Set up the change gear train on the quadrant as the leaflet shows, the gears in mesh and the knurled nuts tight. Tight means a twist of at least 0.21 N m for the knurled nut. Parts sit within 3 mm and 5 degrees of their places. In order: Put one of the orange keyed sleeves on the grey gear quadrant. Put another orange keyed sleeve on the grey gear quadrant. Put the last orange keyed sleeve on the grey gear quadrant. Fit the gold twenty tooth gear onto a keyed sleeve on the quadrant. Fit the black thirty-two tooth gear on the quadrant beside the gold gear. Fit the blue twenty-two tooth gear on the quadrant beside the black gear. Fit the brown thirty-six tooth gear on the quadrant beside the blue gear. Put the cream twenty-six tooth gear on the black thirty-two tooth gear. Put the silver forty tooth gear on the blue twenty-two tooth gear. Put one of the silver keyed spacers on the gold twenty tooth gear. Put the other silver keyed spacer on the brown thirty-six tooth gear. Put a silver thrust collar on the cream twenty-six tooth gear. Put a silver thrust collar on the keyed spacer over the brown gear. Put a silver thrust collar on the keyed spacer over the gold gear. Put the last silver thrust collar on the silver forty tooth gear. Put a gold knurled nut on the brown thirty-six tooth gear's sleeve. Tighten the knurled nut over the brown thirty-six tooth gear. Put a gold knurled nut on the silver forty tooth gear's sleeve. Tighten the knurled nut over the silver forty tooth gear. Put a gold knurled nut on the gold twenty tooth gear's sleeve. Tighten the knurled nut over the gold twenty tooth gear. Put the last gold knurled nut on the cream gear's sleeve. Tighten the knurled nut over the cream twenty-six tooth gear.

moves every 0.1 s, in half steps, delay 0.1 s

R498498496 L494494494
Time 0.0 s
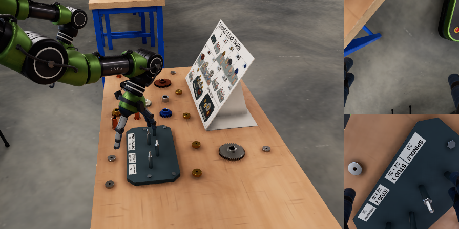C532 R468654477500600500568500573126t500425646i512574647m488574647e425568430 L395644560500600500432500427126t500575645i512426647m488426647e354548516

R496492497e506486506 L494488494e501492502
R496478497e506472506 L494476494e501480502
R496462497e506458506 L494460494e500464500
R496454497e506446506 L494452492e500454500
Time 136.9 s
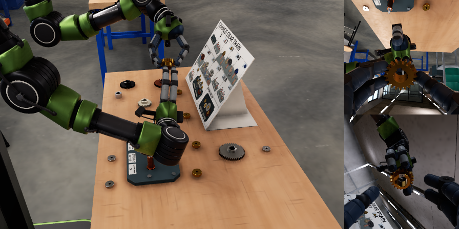C532 R495604474502443582520420444061t500461645i512539647m488539647e421581423 L496596485497557418600500497035t500526645i512474646m488475646e396585534

R498478530
R499478532
R500480530
R500484525
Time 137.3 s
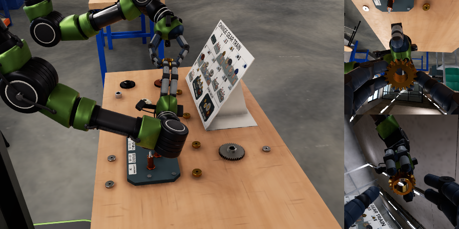C532 R496601478502443582520420444061t500461645i512539647m488539647e419582425 L496596485497557418600500497035t500526645i512474646m488475646e396585534

R499486519
R499490514
R497492511
hold
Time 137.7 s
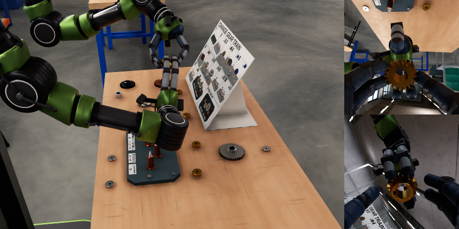C532 R496599482502443582520420444061t500461645i512539647m488539647e418582426 L496596485497557418600500497035t500526645i512474646m488475646e396585534

R497496504
hold
hold
R496496502
hold
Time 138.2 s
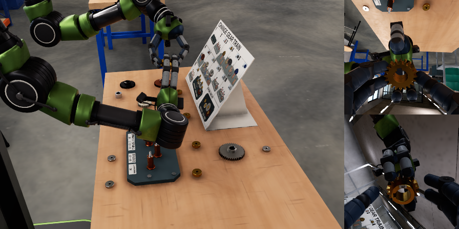C532 R496598483502443582520420444061t500461645i512539647m488539647e418582426 L496596485497557418600500497035t500526645i512474646m488475646e396585534

R496496502
L496498500
hold
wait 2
Rt500504501i500496500m500496500
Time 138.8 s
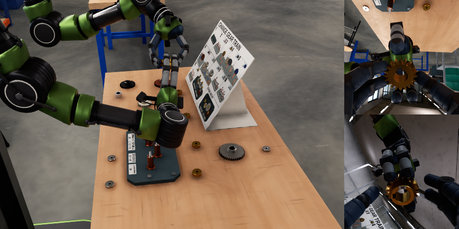C532 R496598483502443582520420444061t500461645i512539647m488539647e418582426 L496596485497557418600500497035t500526645i512474646m488475646e396585534

Rt500505501i500495500m500495500
Rt500505500i500495500m500495500
Rt500505500i500495500m500495500
Rt500505500i500495500m500495500
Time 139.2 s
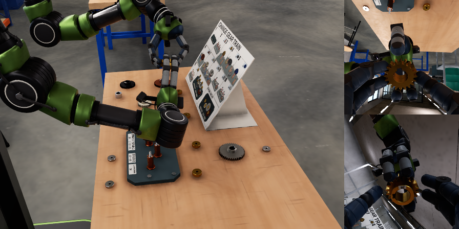C532 R496598483502443582520420444052t500465646i512535647m488535647e418582426 L496596485497557418600500497035t500526645i512474646m488475646e396585534

Rt500505500i500495500m500494500
Rt500505500i500495500m500494500
Rt500505500i500495500m500494500
Rt500505500i500495500m500494500
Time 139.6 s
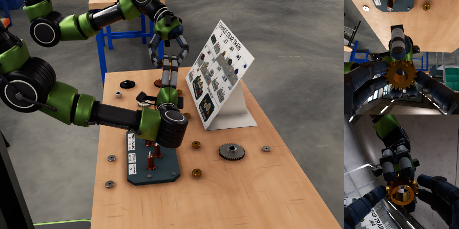C532 R496598483502443582520420444041t500471646i512529647m488528647e418582426 L496596485497557418600500497035t500526645i512474646m488475646e396585534

Rt500500499i500498500m500498500
Rt500506498i500496499m500495498
Rt500511497i500492498m500492497
Rt500516496i500489497m500489497
Rm500489497
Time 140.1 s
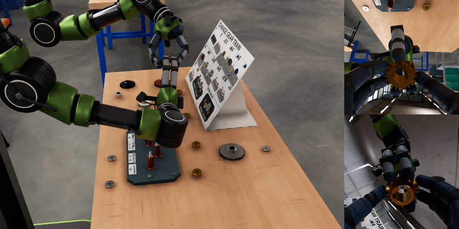C532 R496598483502443582520420444037t500472645i512527647m488526647e418582426 L496596485497557418600500497035t500526645i512474646m488475646e396585534

Ri500489497m500488497
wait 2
Lt500494499i500506499m500504500
Lt500499500i500501500m500500501
Lt500502500i500498500m500499500
Lt500503500i500497500m500498500
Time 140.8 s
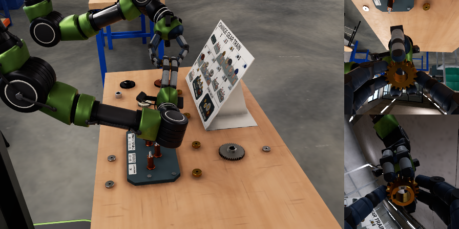C532 R496598483502443582520420444036t500474645i512527646m488526647e418582426 L496596485498557418600500497036t500527645i512474646m488474647e396585534

Lt500503500i500496500m500496499
Lt500508500i500492500m500492500
Lt500511500i500489500m500488500
Li500491500
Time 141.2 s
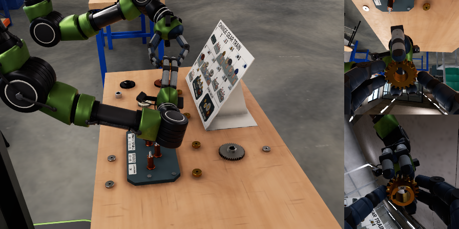C532 R496598483502443582520420444035t500474645i512527646m488526647e418582426 L496596485498557418600500497045t500531645i512469647m488470646e396585534

Lt500506500
Lm500497500
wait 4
L497494506
L499488514
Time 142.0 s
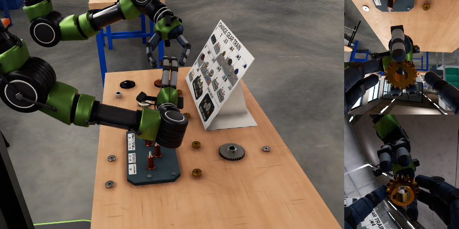C532 R496598483502443582520420444035t500474645i512527646m488526647e418582426 L496596485497557418600500497063t500541645i512460647m488461647e396585534

L500480525
L501474536
L500470543
L499468546
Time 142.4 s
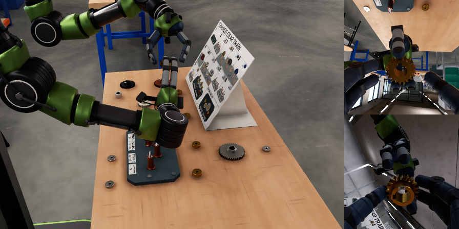C532 R496598483502443582520420444035t500474645i512527646m488526647e418582426 L496593488498557418600500497063t500541645i512460647m488461647e396585535

L498474539
L497480529
L498486517
hold
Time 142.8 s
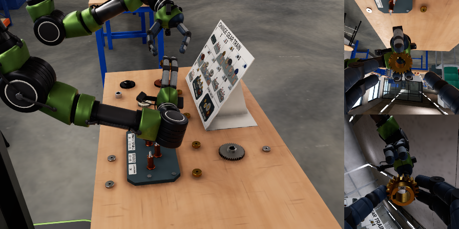C532 R496598483502443582520420444035t500474645i512527646m488526647e418582426 L497589494498557418600500497063t500541645i512460647m488461647e398585536

hold
hold
hold
R496500502495498496500 L492504511502494504500
R496504502491496491500 L485510524504486507500
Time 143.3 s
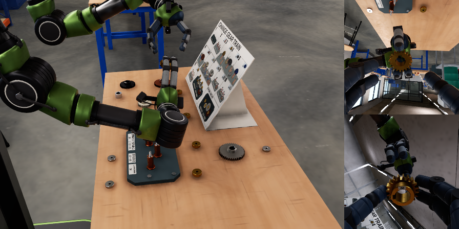C532 R496598483502443582520420444035t500474645i512527646m488526647e418582426 L497588495497557418600500497063t500541645i512460647m488461647e398585537

R494508501485492485500 L476518540505476513500
R492510502481490481500 L471522552507468517500
R492512502475488479500 L465526557508464519500
R493512504474488477500 L462526561509462520500
